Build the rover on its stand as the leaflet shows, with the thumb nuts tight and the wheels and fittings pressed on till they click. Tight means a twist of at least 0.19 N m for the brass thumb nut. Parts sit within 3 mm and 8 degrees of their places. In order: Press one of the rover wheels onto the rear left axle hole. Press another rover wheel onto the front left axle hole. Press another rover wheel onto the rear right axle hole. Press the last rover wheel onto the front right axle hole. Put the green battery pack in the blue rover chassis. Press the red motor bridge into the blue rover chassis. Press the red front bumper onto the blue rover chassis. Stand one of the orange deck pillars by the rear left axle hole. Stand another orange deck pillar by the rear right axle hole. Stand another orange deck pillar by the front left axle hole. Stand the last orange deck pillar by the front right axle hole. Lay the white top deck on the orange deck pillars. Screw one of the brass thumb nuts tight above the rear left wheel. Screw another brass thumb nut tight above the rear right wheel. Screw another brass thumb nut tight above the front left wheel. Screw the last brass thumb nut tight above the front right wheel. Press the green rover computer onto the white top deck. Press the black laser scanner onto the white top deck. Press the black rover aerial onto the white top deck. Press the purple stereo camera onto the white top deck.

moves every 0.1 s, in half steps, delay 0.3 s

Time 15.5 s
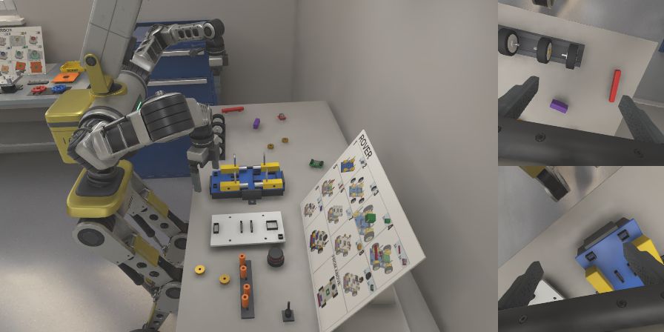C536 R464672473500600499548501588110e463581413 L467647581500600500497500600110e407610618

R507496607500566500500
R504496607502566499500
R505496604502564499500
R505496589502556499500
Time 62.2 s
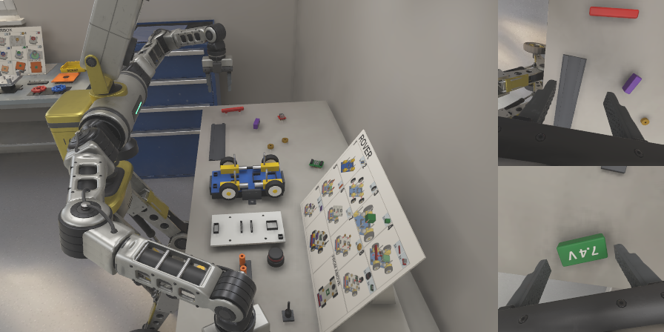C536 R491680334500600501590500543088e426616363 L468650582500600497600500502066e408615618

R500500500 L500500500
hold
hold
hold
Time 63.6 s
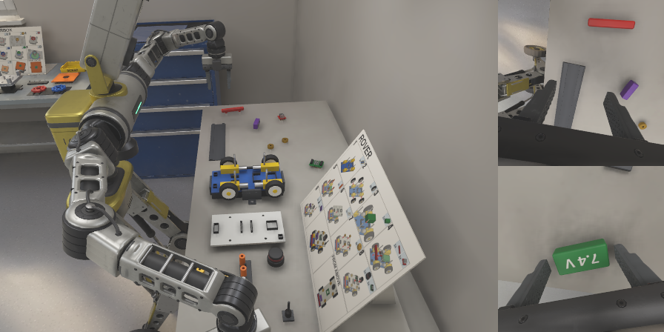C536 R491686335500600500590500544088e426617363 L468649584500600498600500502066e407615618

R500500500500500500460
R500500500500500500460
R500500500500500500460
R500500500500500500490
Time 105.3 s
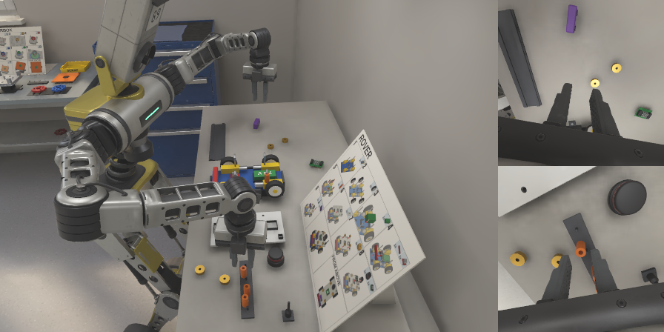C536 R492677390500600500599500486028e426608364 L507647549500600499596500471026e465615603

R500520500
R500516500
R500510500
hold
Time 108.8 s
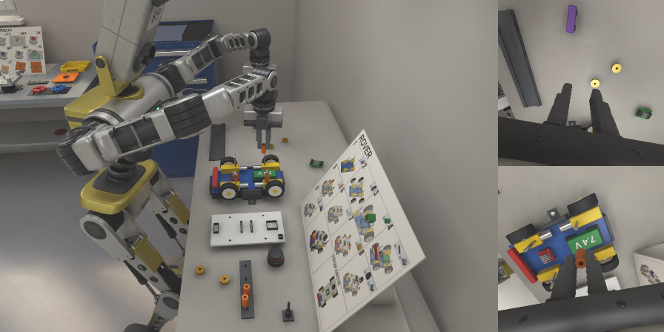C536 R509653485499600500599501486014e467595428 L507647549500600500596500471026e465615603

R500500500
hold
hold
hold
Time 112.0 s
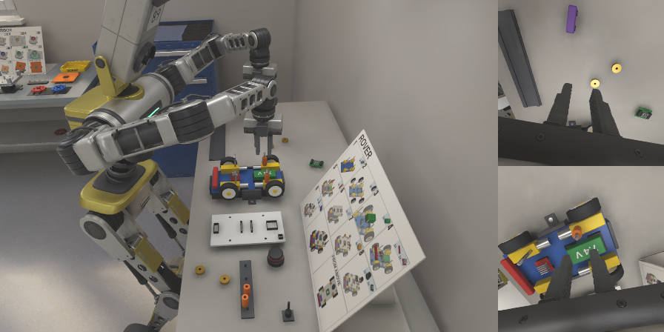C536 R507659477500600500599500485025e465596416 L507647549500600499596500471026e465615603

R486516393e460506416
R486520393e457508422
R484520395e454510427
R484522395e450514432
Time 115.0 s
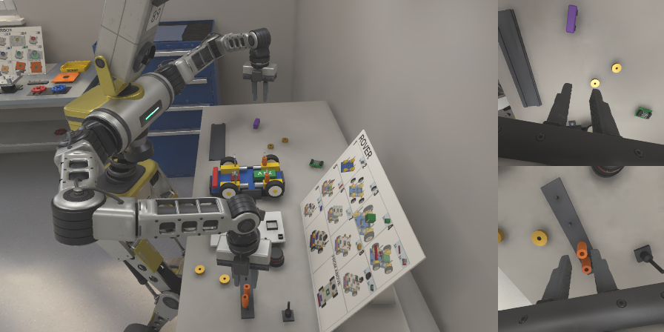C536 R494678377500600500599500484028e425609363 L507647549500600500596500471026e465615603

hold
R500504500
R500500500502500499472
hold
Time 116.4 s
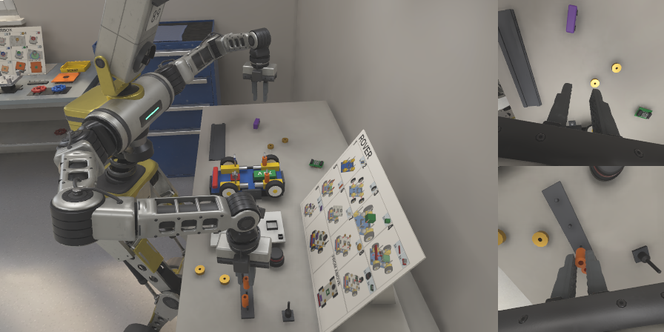C536 R494673380501600500599500484014e424607363 L507647549500600500596500471026e465615603

R491480597e525476518
R491480600e530478522
R491480600e536480525
R491480600e540480530
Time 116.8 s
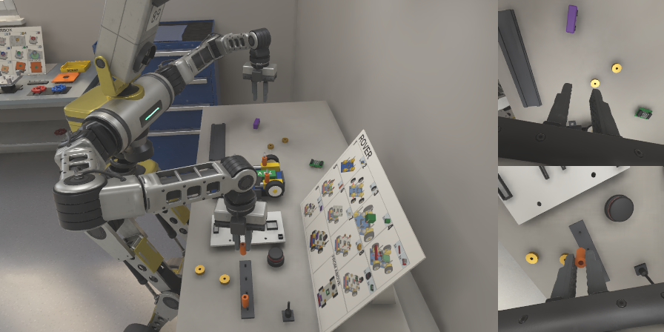C536 R492666400500600499599500484014e429601367 L507647549500600500596500471026e465615603

R493480599e542476536
R493480599500498500500e544476542
R490480598e543474547
R490480598e544476552
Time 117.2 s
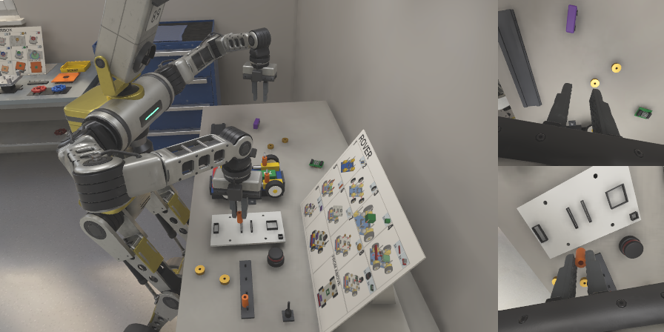C536 R490661422500600499599500484014e437596374 L507647549500600500596500471026e465615603

R493480599e544476557
R493480599e542476561
R490482598e540480565
R492486592e534484565
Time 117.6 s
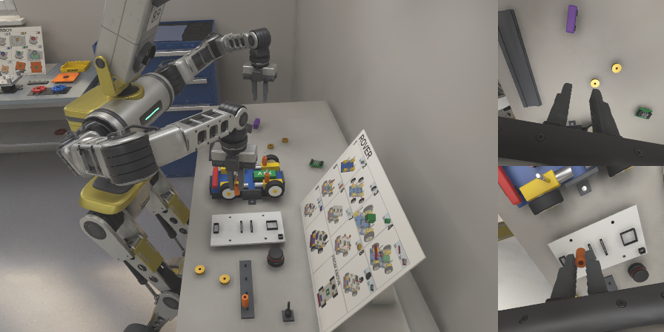C536 R488657444500600499599500485014e448591386 L507647549500600500596500471026e465615603

R494506569
R497522541
R498520517
hold
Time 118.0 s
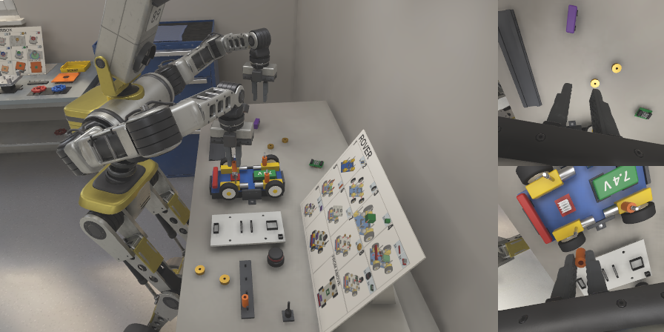C536 R486655464500600499599500485014e455587400 L507647549500600500596500471026e465615603

hold
hold
hold
hold
hold
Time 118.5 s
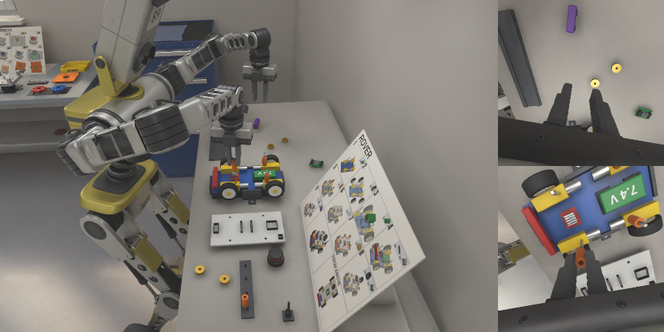C536 R486657466500600499599500485014e457588402 L507647549500600500596500471026e465615603

R502504499
R502508499503500500500
R502512499
R500516500
R500528500
R500538500
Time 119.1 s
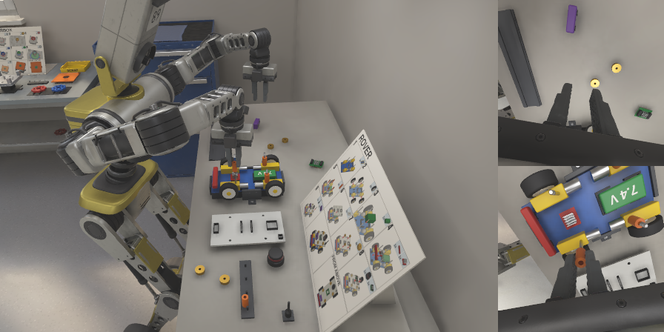C536 R486659465500600500599500485014e457590401 L507647549500600500596500471026e465615603

R500540500
R500534500
R500526500
R500518500
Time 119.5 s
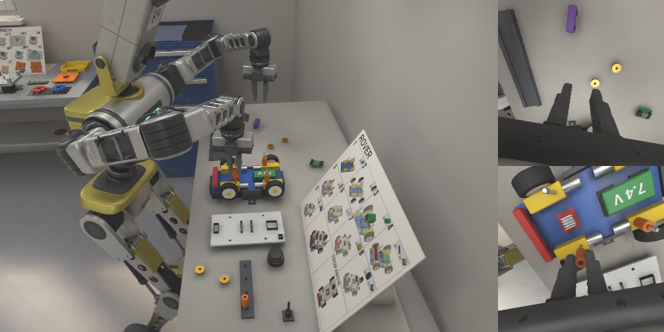C536 R486666465500600500599500485014e459593401 L507647549500600500596500471026e465615603

R500510500
hold
hold
R500502500
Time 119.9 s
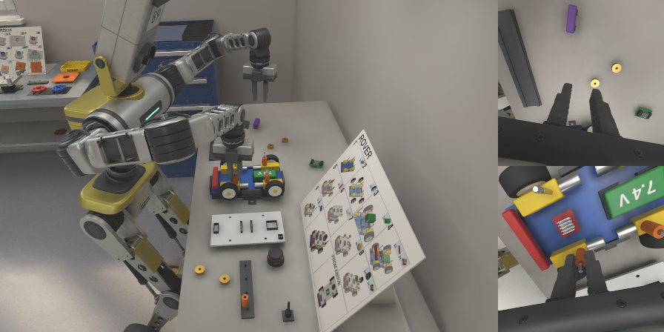C536 R486670465500600500599500485014e460595401 L507647549500600499596500471026e465615603

R500500500500500500511
hold
R500494500
R500468500
R501444494
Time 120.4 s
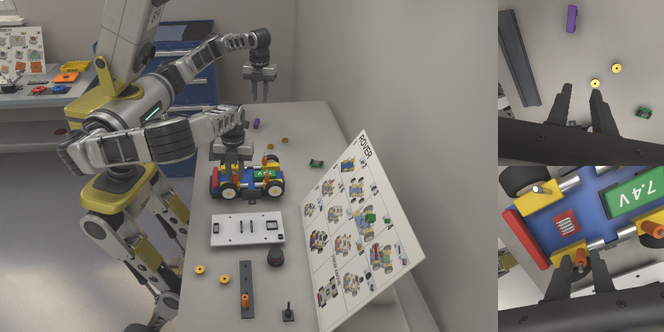C536 R486671465500600500599500485025e460595401 L507647549500600500596500471026e465615603

R502450465500498500500e473474470
R506470431
R505494408500498500500
R506512400500498500503
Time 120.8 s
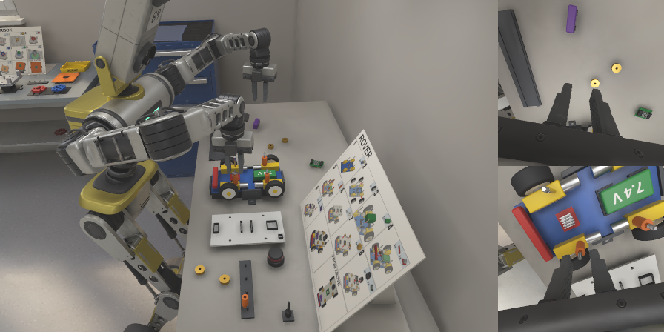C536 R486661462500600500599500485025e456591398 L507647549500600499596500471026e465615603

R508520398498496501500
R508522398
R508520398500498500500e450518448
R508520398500498500500
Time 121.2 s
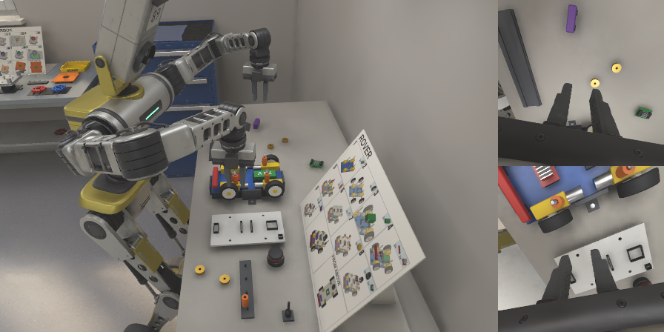C536 R488663441500600501599500487028e447594383 L507647549500600499596500471026e465615603

R508518398499498498500
R508520398498498501500
R508520398498496501500
R508520398
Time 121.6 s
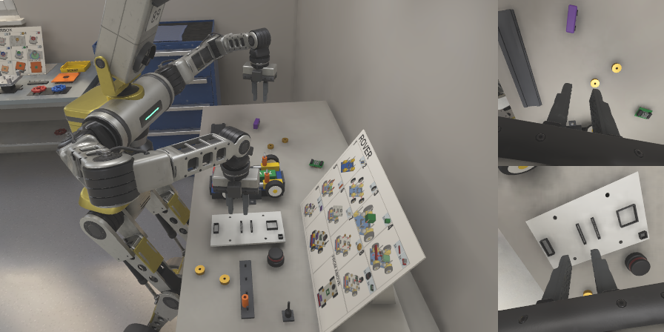C536 R490667418500600501599500489028e435599372 L507647549500600499596500471026e465615603

R506520400499498498500
R506520400500498500500e471516483
R508520398500498500500e477512488
R507520401499498498500e481514490
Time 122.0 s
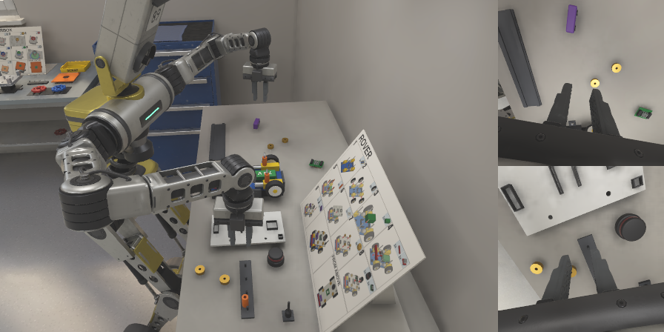C536 R491672395500600501600500491028e427605365 L507647549500600499596500471026e465615603

R507516417
R505512437498498501500
R504506466
hold
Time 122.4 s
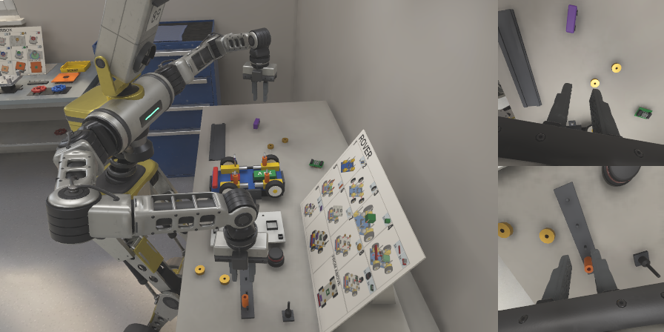C536 R493676374500600501600500493028e423608363 L507647549500600499596500471026e465615603

R500498500499500498500
hold
hold
hold
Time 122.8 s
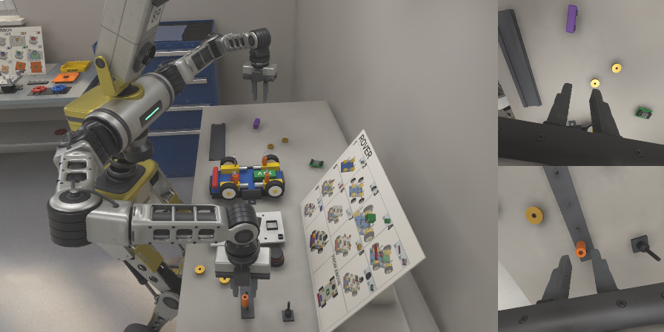C536 R493677370499600500600501494028e423609363 L507647549500600499596500471026e465615603

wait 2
R501510502
R501520504
R500522503
R501520502
R500518500
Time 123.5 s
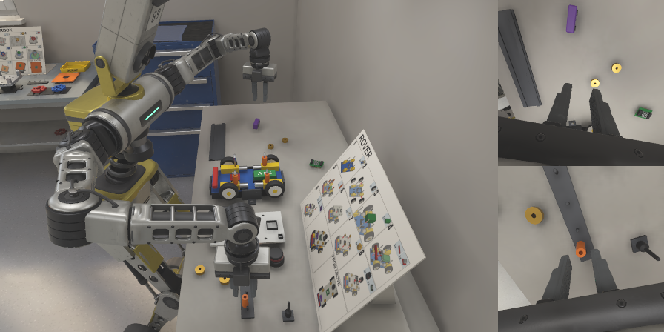C536 R493677370500600500600500494028e423609363 L507647549500600499596500471026e465615603

R500516500
R500512500
hold
hold
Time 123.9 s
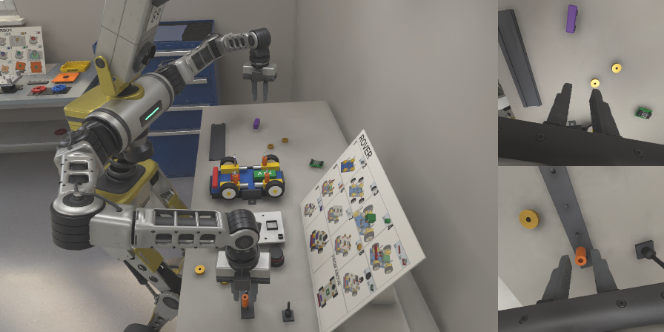C536 R494682370500600500600500494028e424611363 L507647549500600500596500471026e465615603

R500498500500500500472
hold
hold
hold
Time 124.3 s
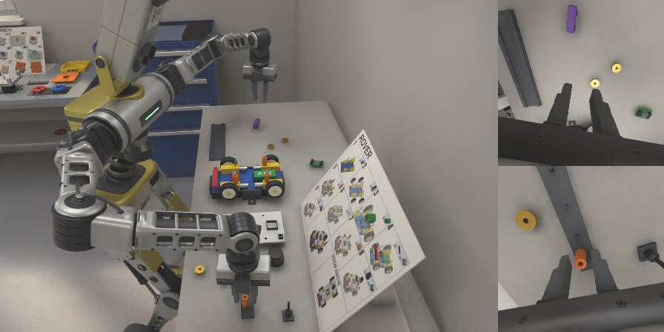C536 R494683370500600500600500493028e424611363 L507647549500600500596500471026e465615603

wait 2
R500470500
R499440506
R498434535
R495444566e499472506
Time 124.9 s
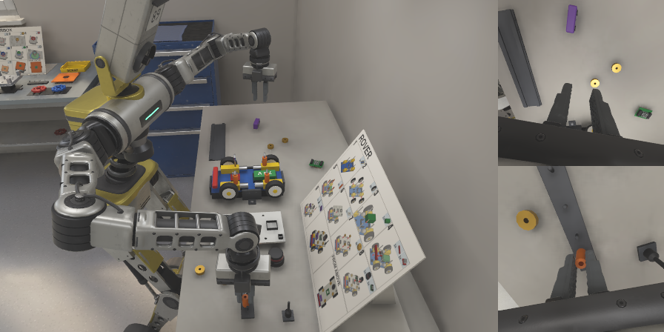C536 R493683370500600500600500493014e423610363 L507647549500600500596500471026e465615603

R492460589e512470511
R494476600
R493482603
R493482603
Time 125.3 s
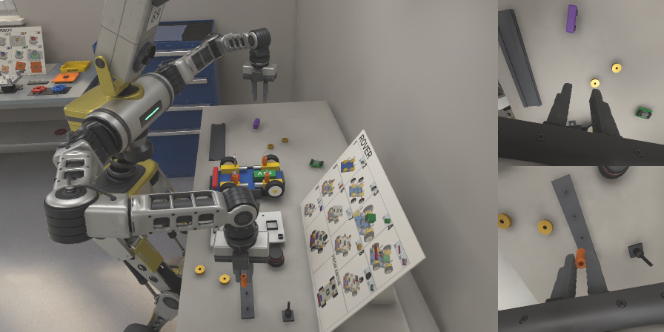C536 R493669380500600500600500493014e423604364 L507647549500600500596500471026e465615603

R492482604
R492482604e540474530
R495482605e541468534
R495482605
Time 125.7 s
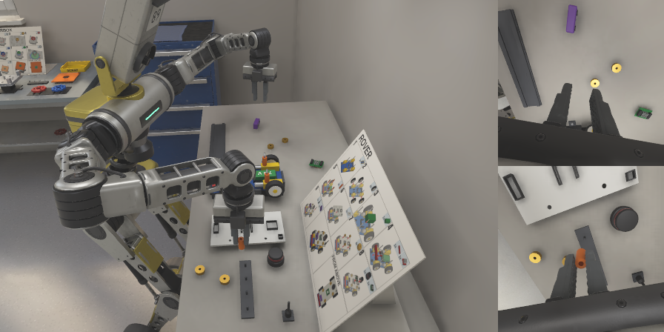C536 R491665403500600500600500493014e430600368 L507647549500600500596500471026e465615603

R492482604
R492480604
R493480603
R493482603
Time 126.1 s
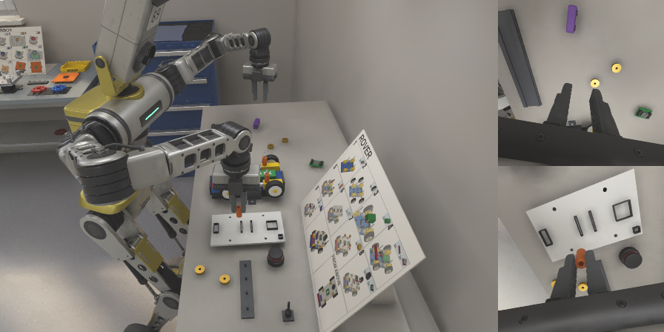C536 R489661427500600500600500493014e441594378 L507647549500600500596500471026e465615603

R493482603e543474568
R492484604
R492486604
R493488603
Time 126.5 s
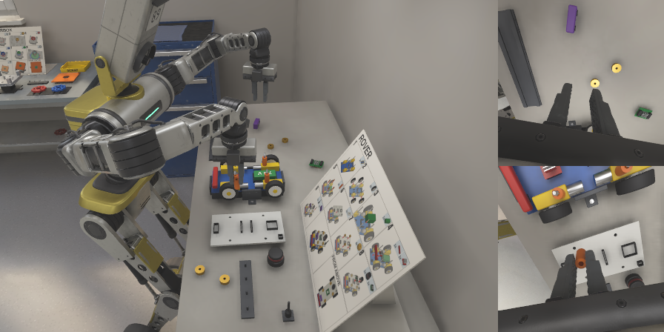C536 R487656450500600500600500493014e451589392 L507647549500600500596500471026e465615603

R493490603
R494494597
R494512572
R497528544
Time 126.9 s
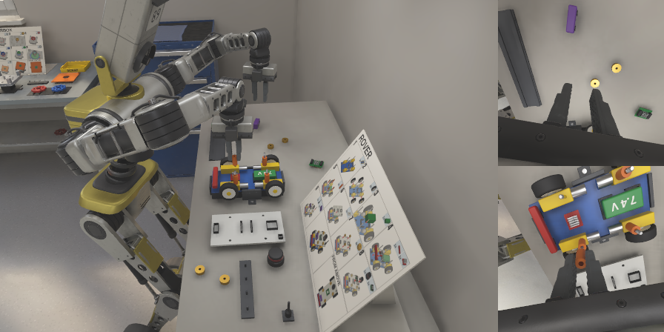C536 R486653473500600500600500493014e460586410 L507647549500600500596500471026e465615603

R499522518e505504519
hold
hold
hold
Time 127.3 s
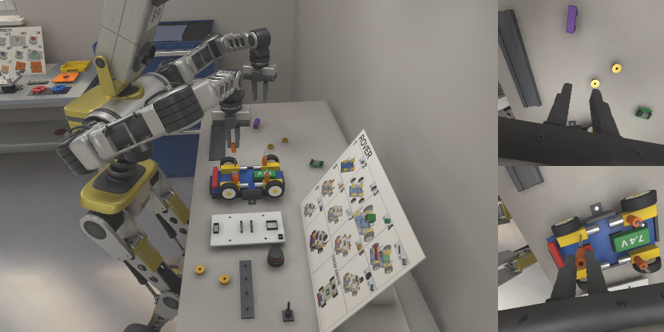C536 R485657487500600500600500493014e463588420 L507647549500600500596500471026e465615603

hold
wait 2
R503506500
R504512502
R501516502
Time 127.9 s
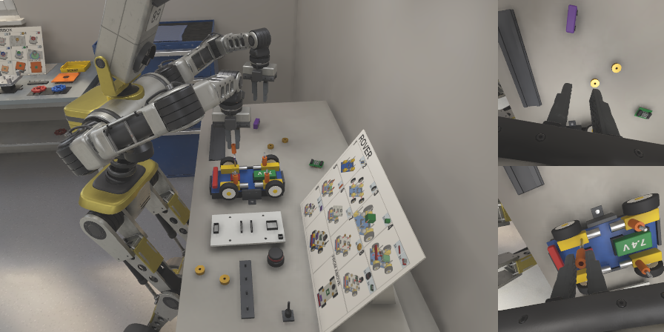C536 R485657487500600500600500493014e462587420 L507647549500600499596500471026e465615603

R500518500
R500528500
R500538500
R500540500
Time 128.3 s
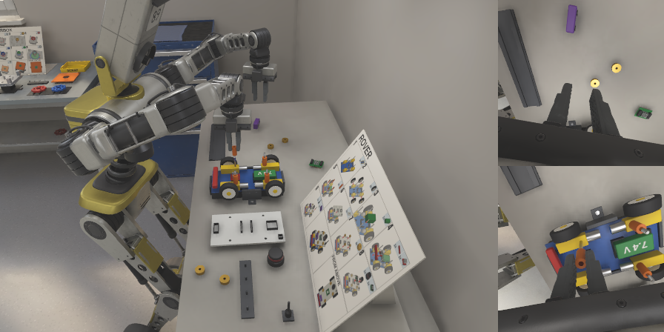C536 R485660488500600500600500493014e463589421 L507647549500600500596500471026e465615603

R500552500
R500534500
R500518500500500500500
R500508500
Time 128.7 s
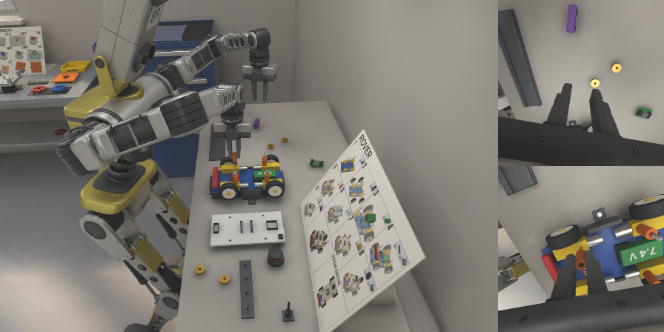C536 R485667488500600500600500494014e465591421 L507647549500600500596500471026e465615603

hold
hold
R500500500500500500511
hold
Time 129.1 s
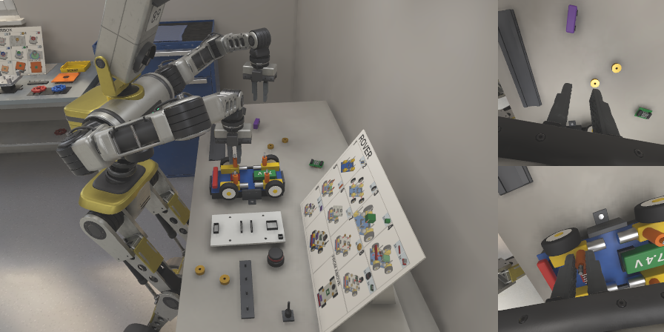C536 R485671488500600500600500494014e466594422 L507647549500600499596500471026e465615603

hold
hold
R500494500
R500466500
R502440493
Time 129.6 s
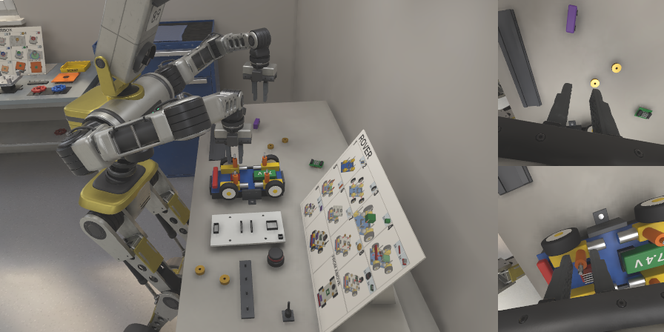C536 R485671488500600500600500494025e466594422 L507647549500600500596500471026e465615603

R506444459500498500500
R511462424500496500500
R514484403500496500500
R514500396500494500522e469500417
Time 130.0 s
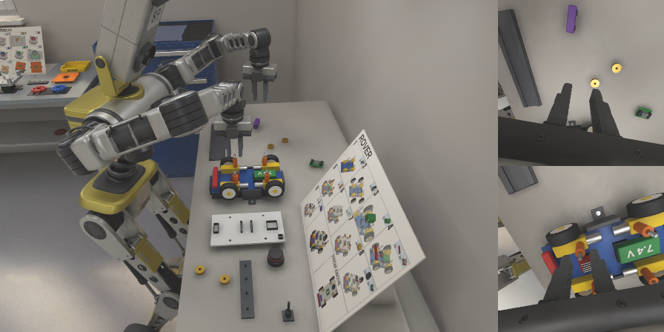C536 R486661484500600500600500494025e463590417 L507647549500600499596500471026e465615603

R512516395500494500500
R514526396500494500500
R513540399498496501500
R513548405498496501500
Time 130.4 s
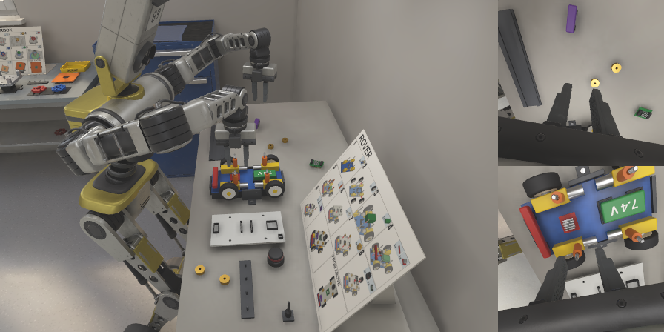C536 R489660462500600501600500498047e456590398 L507647549500600499596500471026e465615603

R513552407498496501500
R514552409499496498500
R511544422499496498500e473522463
R506534441
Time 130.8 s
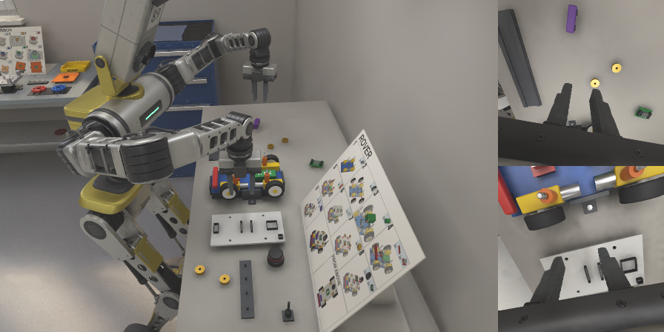C536 R492670440499600501600501502047e450598384 L507647549500600499596500471026e465615603

R505518468500498500500
hold
hold
hold
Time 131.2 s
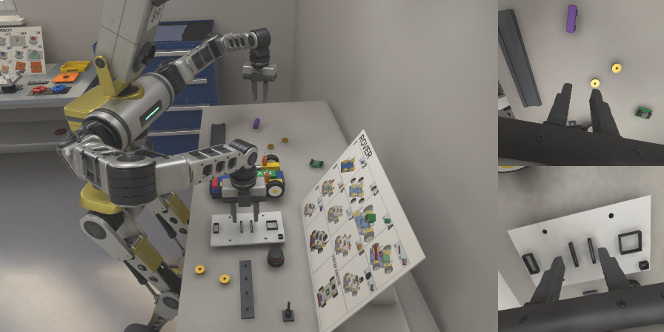C536 R494678427500600501600500504047e445602378 L507647549500600499596500471026e465615603

hold
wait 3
R501508502
R503516503498500501500
R501518502
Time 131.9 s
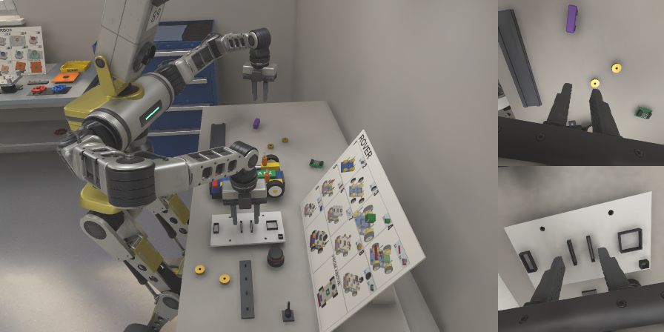C536 R494678427500600500600500504047e445602378 L507647549500600500596500471026e465615603

R500516500
R500516500
R500514500
R500508500
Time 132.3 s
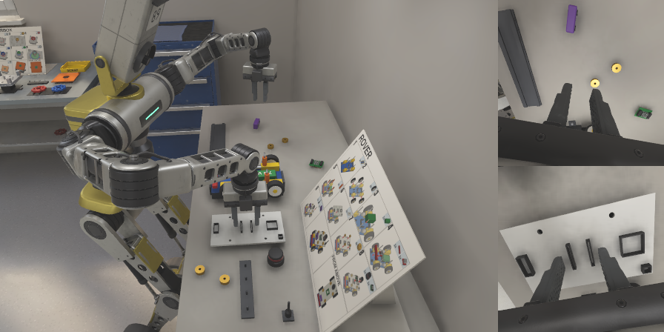C536 R494681427499600500600501504047e446603378 L507647549500600500596500471026e465615603

hold
hold
R500500500499500498460
R500500500499500498460
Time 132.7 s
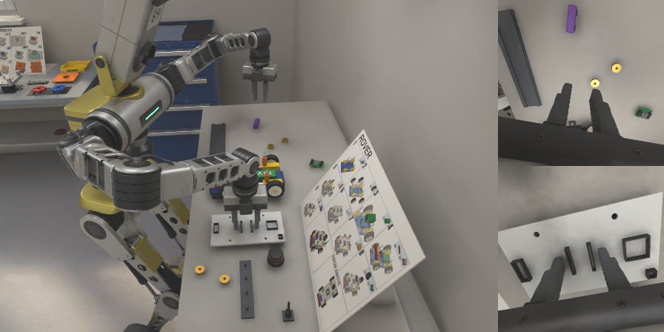C536 R494684427499600500600501504047e447605378 L507647549500600500596500471026e465615603

R500500500500500500467
hold
hold
hold
